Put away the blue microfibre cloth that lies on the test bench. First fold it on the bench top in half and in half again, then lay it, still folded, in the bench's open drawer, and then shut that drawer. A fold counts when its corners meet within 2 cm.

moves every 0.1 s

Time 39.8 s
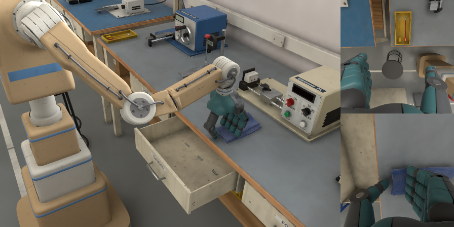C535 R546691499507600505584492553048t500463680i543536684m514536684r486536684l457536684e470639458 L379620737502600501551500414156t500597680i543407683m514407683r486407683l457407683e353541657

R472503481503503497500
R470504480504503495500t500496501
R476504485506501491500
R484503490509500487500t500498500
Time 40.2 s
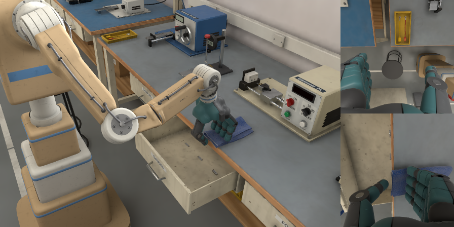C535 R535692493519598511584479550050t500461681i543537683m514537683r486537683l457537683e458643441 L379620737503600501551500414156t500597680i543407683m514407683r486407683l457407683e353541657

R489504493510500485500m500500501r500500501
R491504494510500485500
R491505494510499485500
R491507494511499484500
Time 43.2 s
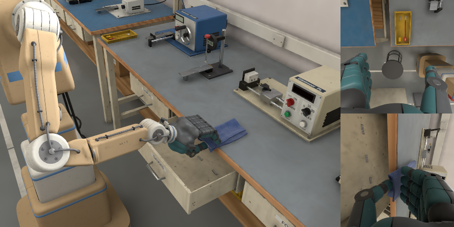C535 R530695490574550545543413525020t500474680i543520683m514520683r486520683l457520683e412645416 L379620737502600501551500414156t500597680i543407683m514407683r486407683l457407683e354541657

Rt500504500i500495500m500495500r500495500l500495500
R499499498t500504500i500495500m500495500r500495500l500495500
Rt500504500i500495500m500495500r500495500l500495500
Rt500504500i500495500m500495500r500495500l500495500
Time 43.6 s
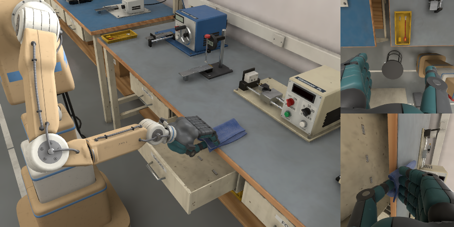C535 R529695489574550545543413525010t500478680i543514683m514514683r486514683l457514683e412645415 L379620737502600501551500414156t500597680i543407683m514407683r486407683l457407683e354541657

R500497499t500504500i500495500m500495500r500495500l500495500
R501491500497500504500t500504500i500495500m500495500r500495500l500495500
R503484501494500509500t500505500i500495500m500495500r500495500l500495500
R505476502492500513500t500505500i500495500m500495500r500495500l500495500
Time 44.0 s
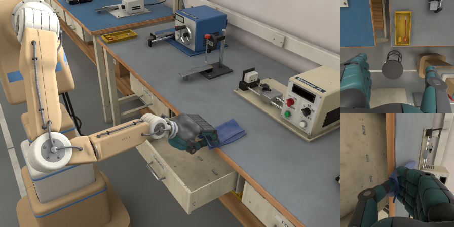C535 R530692490571556542548417529003t500480681i543509684m514509684r486509684l457509684e417642413 L379620737502600502551500414156t500597680i543407683m514407683r486407683l457407683e354541657

R506473503491500515500t500501500i500494500m500494500r500494500l500494500
R510473506490500516500t500511496i500495498m500495498r500495498l500495498
R513476507490499516500t500521491i500491496m500491496r500491496l500491496
R517477510490499516500t500530486i500488494m500488494r500488494l500488494
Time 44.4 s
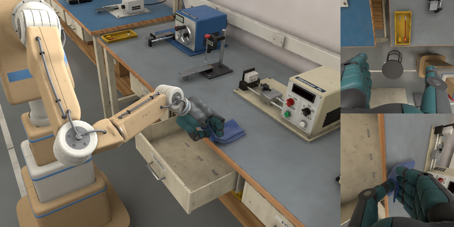C535 R534682492556576533565435539000t500480681i543506684m514506684r486506684l457506684e436633413 L379620737502600502551500414156t500597680i543407683m514407683r486407683l457407683e354541657

R519479511490498516500
R521483513489498516500
R522487514489499516500
R523493515490499516500
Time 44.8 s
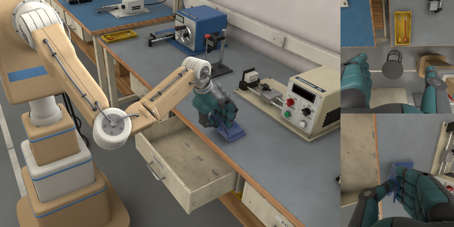C535 R542676497535591522577459549000t500481681i543505683m514506683r486506683l457505683e457635431 L379620737502600502551500414156t500597680i543407683m514407683r486407683l457407683e354541657

R522499515491500514500
R517502512493500511500
R511502508495500507500
R505500503497500503500
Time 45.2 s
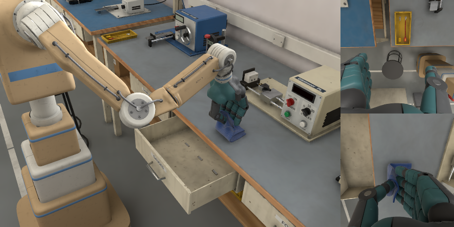C535 R550676502518598512582478553000t500481681i543505683m514505683r486505683l457505683e470635451 L379620737502600502551500414156t500597680i543407683m514407683r486407683l457407683e353541657

R501499500
hold
hold
hold
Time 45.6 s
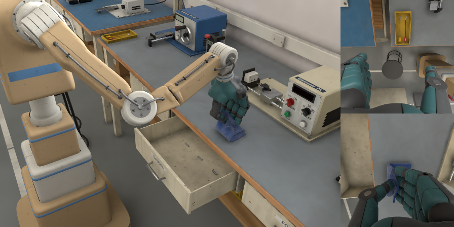C535 R550676502518598511582479553000t500481681i543505683m514505683r486505683l457505683e471635453 L379620737503600501551500414156t500597680i543407683m514407683r486407683l457407683e353541657

R500499499
hold
hold
hold
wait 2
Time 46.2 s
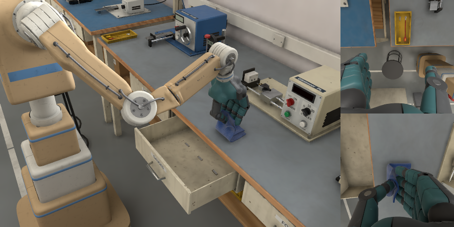C535 R551677503518598511582479553000t500481681i543505683m514505683r486505683l457505683e471635453 L379620737502600501551500414156t500597680i543407683m514407683r486407683l457407683e353541657

R503506501498500503500
R506513504496500506500
R507517506496501506500
R507517506497501505500
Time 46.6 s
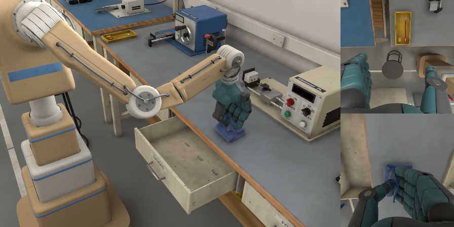C535 R553683505510599507584488553000t500481681i543505683m514505683r486505683l457505683e474635461 L379620737502600502551500414156t500597680i543407683m514407683r486407683l457407683e353541657

R505514504498500503500
R503510502
R500505499
hold
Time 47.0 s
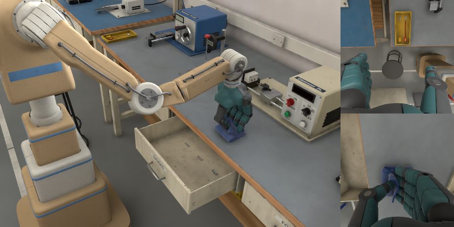C535 R555687506508600505584490554000t500481681i543505683m514505683r486505683l457505683e475634466 L379620737503600502551500414156t500597680i543407683m514407683r486407683l457407683e353541657

hold
R500499499
Rt500527487i500490496m500490496r500490496l500491496
Rt500517492i500500498m500500498r500500498l500500498
Rt500496497i500518500m500518500r500518500l500518500
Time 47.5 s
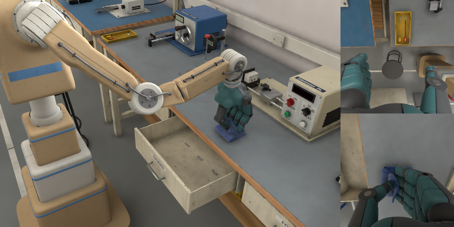C535 R555687506509599505584490554000t500481681i543506683m514506683r486506683l457506683e475635466 L379620737502600501551500414156t500597680i543407683m514407683r486407683l457407683e353541657

Rt500481499i500525500m500525500r500525500l500525500
Rt500477500i500520500m500522500r500522500l500520500
Rt500480501i500517500m500519500r500519500l500517500
Rt500489500m500510500r500510500
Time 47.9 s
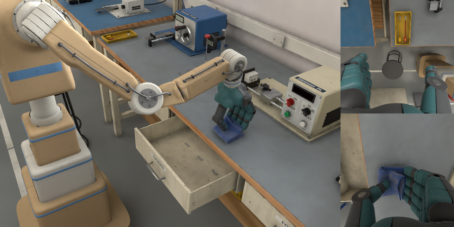C535 R555687506509599505584490554040t500465680i543531683m514531683r486531683l457531683e475635466 L379620737502600501551500414156t500597680i543407683m514407683r486407683l457407683e353541657

Rt500495500
hold
hold
hold
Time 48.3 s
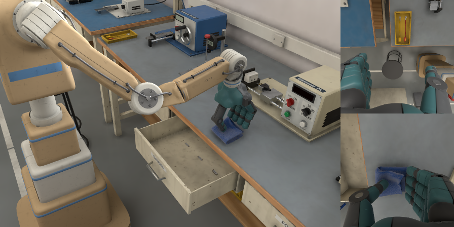C535 R555687506508599505584490554049t500461680i543536683m514536683r486536683l457536683e475635466 L379620737502600501551500414156t500597680i543407683m514407683r486407683l457407683e353541657

R501498500
R503497501
R507496504
R511496507
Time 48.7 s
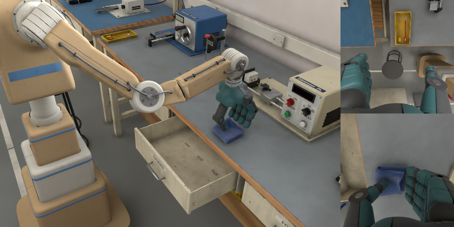C535 R556686507508600505584490554050t500461680i543536683m514536683r486536683l457536683e477633468 L379620737502600501551500414156t500597680i543407683m514407683r486407683l457407683e353541657

R513495508
R513495508
R513496508
R512495507
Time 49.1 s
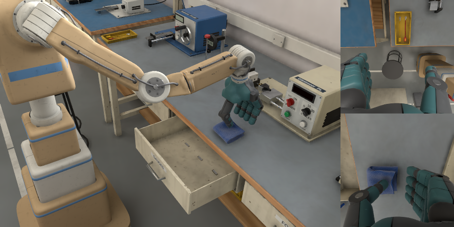C535 R563685511508600505584490554050t500461680i543536683m514536683r486536683l457536683e481628475 L379620737502600501551500414156t500597680i543407683m514407683r486407683l457407683e353541657

R507488504
R500481499
R488482491500500500500
R477489484
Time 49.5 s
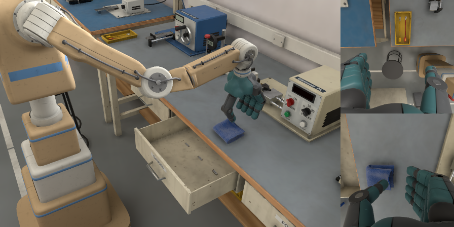C535 R563679511508600505584490554050t500461680i543536683m514536683r486536683l457536683e482626474 L379620737502600501551500414156t500597680i543407683m514407683r486407683l457407683e353541657

R473496481500500501500
R472501480499500502500
R473503481
R476505484500500502500
